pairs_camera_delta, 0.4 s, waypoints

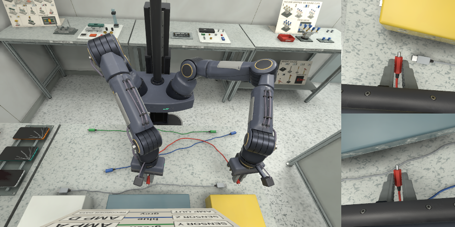R -85 254 598, -7 77 63, -99 -12 4, 13. L 268 262 616, -2 77 64, -99 8 -13, 13. Base. Camera 1490, 5 -63 -77

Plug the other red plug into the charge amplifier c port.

R: position x=+15 y=+17 z=-1 rotation rx=+0.5 ry=-4.4 rz=-6.2 grip=-13 | L: position x=+5 y=+17 z=-2 rotation rx=-0.6 ry=+4.5 rz=+5.4 grip=-13
